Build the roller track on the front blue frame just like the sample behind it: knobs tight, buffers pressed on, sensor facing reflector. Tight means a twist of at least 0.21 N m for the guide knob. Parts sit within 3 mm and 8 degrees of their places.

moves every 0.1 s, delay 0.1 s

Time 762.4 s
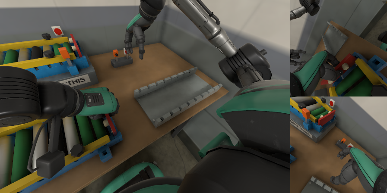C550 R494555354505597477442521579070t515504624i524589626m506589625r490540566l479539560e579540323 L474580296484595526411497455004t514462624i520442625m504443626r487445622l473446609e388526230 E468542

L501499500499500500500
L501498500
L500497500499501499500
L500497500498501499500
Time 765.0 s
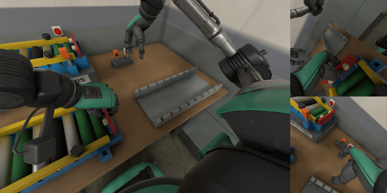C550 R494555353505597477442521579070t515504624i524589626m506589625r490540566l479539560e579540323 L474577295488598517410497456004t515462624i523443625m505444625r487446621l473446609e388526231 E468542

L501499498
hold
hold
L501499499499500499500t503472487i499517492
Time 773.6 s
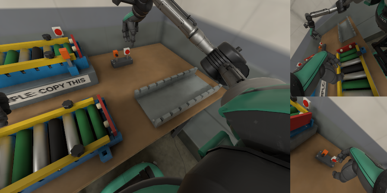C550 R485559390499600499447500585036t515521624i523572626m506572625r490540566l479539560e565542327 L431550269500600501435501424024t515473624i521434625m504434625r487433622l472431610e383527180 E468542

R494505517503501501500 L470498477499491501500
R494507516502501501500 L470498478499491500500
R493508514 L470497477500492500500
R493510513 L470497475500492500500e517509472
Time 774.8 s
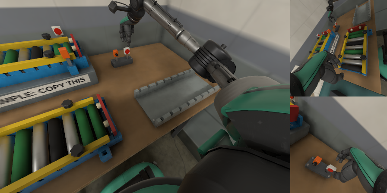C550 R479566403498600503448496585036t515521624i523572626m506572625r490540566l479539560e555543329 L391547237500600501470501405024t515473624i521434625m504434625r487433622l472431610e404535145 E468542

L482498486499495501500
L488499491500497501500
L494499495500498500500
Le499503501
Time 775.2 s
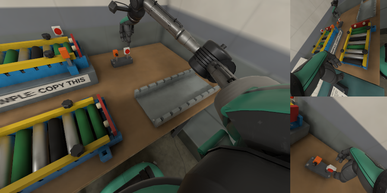C550 R479566403498600503448496585036t515521624i523572626m506572625r490540566l479539560e555543329 L384546232500600500476500403024t515473624i521434625m504434625r487433622l472431610e407536142 E468542

hold
hold
R500500500t500501500i500499500
R500502500m500499500
R500504500
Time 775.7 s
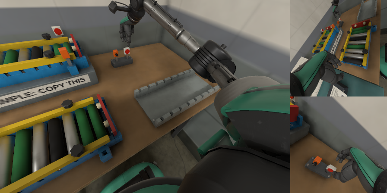C550 R479566403498600503448496585036t515521624i523572626m506572625r490540566l479539560e555543329 L384546232500600500477500403024t515473624i521434625m504434625r487433622l472431610e407536142 E468542

R500505500
R500505500
R501505500
R501505500
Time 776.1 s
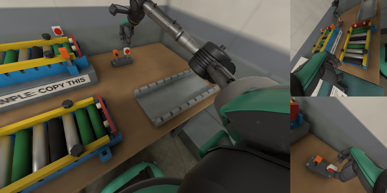C550 R479568403498600503448496585034t515522624i523571625m506571625r490540566l479539560e555544329 L384546232500600500477500403024t515473624i521434625m504434625r487433622l472431610e407536142 E468542

R500505500500499500500
R500505500
R501505500
R501505500
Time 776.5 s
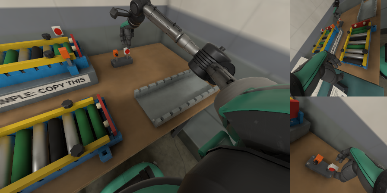C550 R479570403498600503447496585034t515522624i523571625m506571625r490540566l479539560e556545329 L384546232500600500477500403024t515473624i521434625m504434625r487433622l472431610e407536142 E468542

R500505500
R500506500
R500506500
R500506500
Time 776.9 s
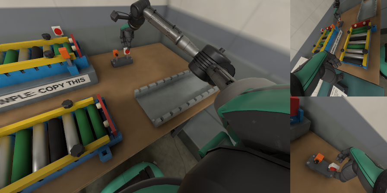C550 R479573403497600503447496585034t515522624i523571625m506571625r490540566l479539560e556546328 L384546232500600500477500403024t515473624i521434625m504434625r487433622l472431610e407536142 E468542

R500506500
R500506500
R500505500
R500504499
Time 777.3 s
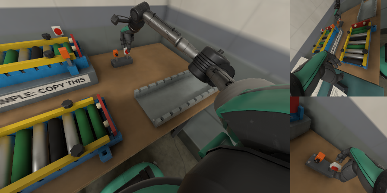C550 R479576403498600503447496585034t515522624i523571625m506571625r490540566l479539560e556547328 L384546232500600500477500403024t515473624i521434625m504434625r487433622l472431610e407536142 E468542

R500503499
hold
hold
hold
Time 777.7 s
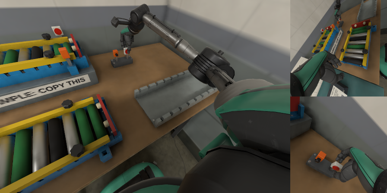C550 R479577403498600503447496585034t515522624i523571625m506571625r490540566l479539560e557547328 L384546232500600500477500403024t515473624i521434625m504434625r487433622l472431610e407536142 E468542

Rt500504500i500495500m500496500
Rt500505500m500495500
Ri500494500m500495500
Rt500504500i500494500m500495500
Rt500504500i500494500m500495500
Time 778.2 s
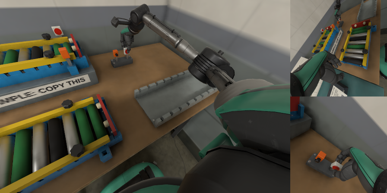C550 R479577403498600503447496585024t515526624i523565626m506566625r490540566l479539560e557547328 L384546232500600500477500403024t515473624i521434625m504434625r487433622l472431610e407536142 E468542

Rt500504500i500494500m500495500
Rt500504500i500494500m500495500
Rt499504500i500494500m500495500
Rt500499500i500499500m500495500
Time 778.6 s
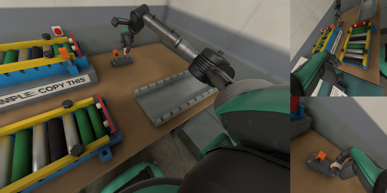C550 R479577403498600503447496585015t515530625i524559626m506560625r490540566l479539560e557547328 L384546232500600500477500403024t515473624i521434625m504434625r487433622l472431610e407536142 E468542

Rt500506498i499496498m500498498r500500499
Rt501515495i499493497m500496497r500500497l500500498
Rt502523492i498490496m499493496l501500497
Rr500500497
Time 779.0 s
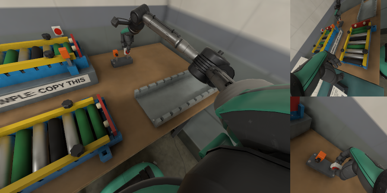C550 R479577403498600503447496585012t515531624i524557625m507559625r490540564l479539558e557547328 L384546232500600500477500403024t515473624i521434625m504434625r487433622l472431610e407536142 E468542

Rm499491496r500500497l501501497
Rt503519494r500500497
Rr500500497l500500498
Rr500500497l500500498
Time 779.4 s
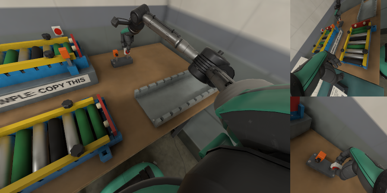C550 R479577403497600503447496585012t515531624i523558625m506559625r490540561l479540555e557547328 L384546232500600500477500403024t515473624i521434625m504434625r487433622l472431610e407536142 E468542

hold
Rr500501497l500501498
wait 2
Rr499501499l500501499
R501498500
R501497500
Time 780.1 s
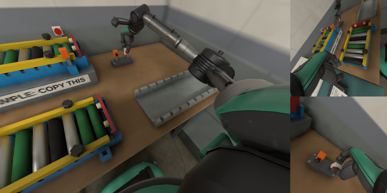C550 R479577403497600503447496585012t515531624i523558625m506559625r490541557l479541552e557547328 L384546232500600500477500403024t515473624i521434625m504434625r487433622l472431610e407536142 E468542

R500496500r500502499
R500495500
R500494500
R500494500
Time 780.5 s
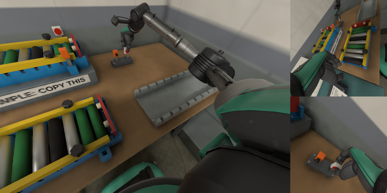C550 R479576403498600503447496585012t515531624i523558625m506559625r490543556l478542551e556547328 L384546232500600500477500403024t515473624i521434625m504434625r487433622l472431610e407536142 E468542

R500494500
R500494500
R501495500
R501495500
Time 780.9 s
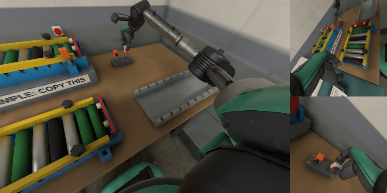C550 R479573403497600503447496585012t515531624i523558625m506559625r490543556l478542551e556546328 L384546232500600500477500403024t515473624i521434625m504434625r487433622l472431610e407536142 E468542

R500494500
R499494500
R500495500
R500495499
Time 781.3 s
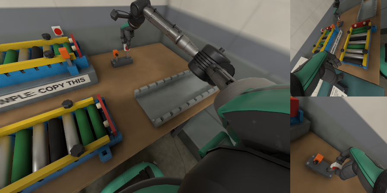C550 R479571404498600503447496585012t515531624i523558625m506559625r490543556l478542551e556545328 L384546232500600500477500403024t515473624i521434625m504434625r487433622l472431610e407536142 E468542

R501494499
R501494500
R500495500
R499495500
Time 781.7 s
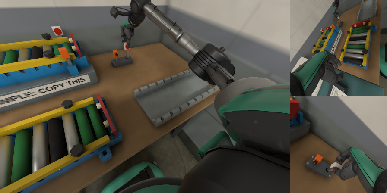C550 R479569404497600503447496585012t515531624i523558625m506559625r490543556l478542551e556544329 L384546232500600500477500403024t515473624i521434625m504434625r487433622l472431610e407536142 E468542

R500494500
R500494500
R500495500
R500495500
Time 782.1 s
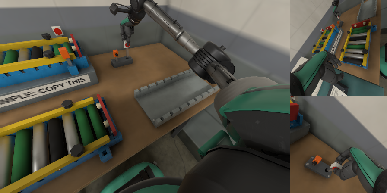C550 R479567404498600503447496585012t515531624i523558625m506559625r490543556l478542551e555544329 L384546232500600500477500403024t515473624i521434625m504434625r487433622l472431610e407536142 E468542

R500495500
R500496499
R500497499
hold
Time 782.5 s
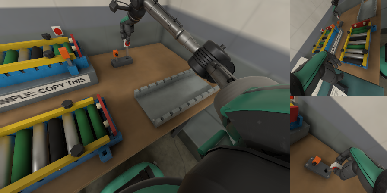C550 R479565403497600503447496585012t515531624i523558625m506559625r490543556l478542551e555543329 L384546232500600500477500403024t515473624i521434625m504434625r487433622l472431610e407536142 E468542

R500498500
hold
hold
hold
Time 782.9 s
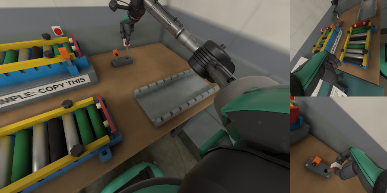C550 R479564403498600503447496585012t515531624i523558625m506559625r490543556l478542551e554543329 L384546232500600500477500403024t515473624i521434625m504434625r487433622l472431610e407536142 E468542

hold
R504498495
R507497489
R509495485
R508494481
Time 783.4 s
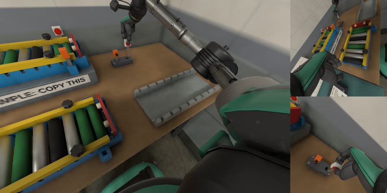C550 R481564400497600503447496585012t515531624i523558625m506559625r490543556l478542551e557543329 L384546232500600500477500403024t515473624i521434625m504434625r487433622l472431610e407536142 E468542

R506494477
R503494472e517498497
R499496466499499499500
R496497463
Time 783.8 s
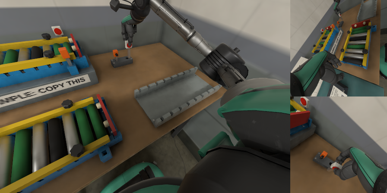C550 R483561389498600504447496585012t515531624i523558625m506559625r490543556l478542551e565543327 L384546232500600500477500403024t515473624i521434625m504434625r487433622l472431610e407536142 E468542

R495497464
R495497467498499500500
R494498467
R494499467499499499500
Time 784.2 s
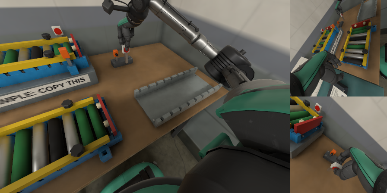C550 R481560374498600502446497584012t515531624i523558625m506559625r490543556l478542551e569544326 L384546232500600500477500403024t515473624i521434625m504434625r487433622l472431610e407536142 E468542

R495499467499499499500
R495498468
R495498469499499500500
R494498469
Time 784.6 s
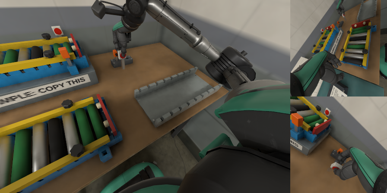C550 R479560360498600502445498584012t515531624i523558625m506559625r490543556l478542551e571544325 L384546232500600500477500403024t515473624i521434625m504434625r487433622l472431610e407536142 E468542

R492498469498499499500e495497502
R490498469
R487498471
R484499472 L500500500
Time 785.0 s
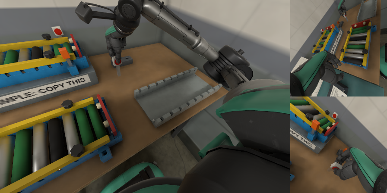C550 R475559346499600500444499583012t515531624i523558625m506559625r490543556l478542551e568544326 L384546232500600500477500403024t515473624i521434625m504434625r487433622l472431610e407536142 E468542

R481498474
R479498475
R478499476
R478500476
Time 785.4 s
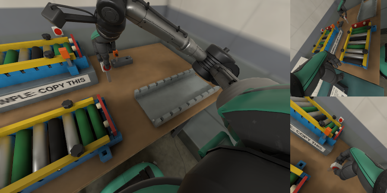C550 R466559335499600500444499583012t515531624i523558625m506559625r490543556l478542551e559545328 L384546232500600500477500403024t515473624i521434625m504434625r487433622l472431610e407536142 E468542

R476500475
R474500473e468497501
R474502474e469497500
R476504477e472499498
